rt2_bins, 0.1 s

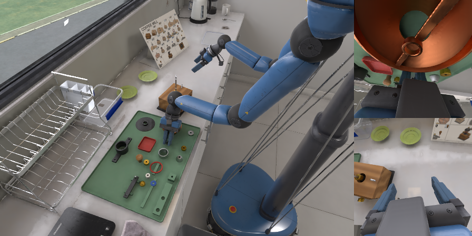R 621 -206 1002, 61 24 -75, 36 -93 0, 94. L 490 296 873, -10 47 -88, -98 -21 0, 15. Base. Camera 91 845 1737, 37 -59 -71, -84 -54 1

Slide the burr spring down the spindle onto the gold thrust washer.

0 128 128 128 128 128 128 0 128 129 133 128 128 128 254 128 128 128
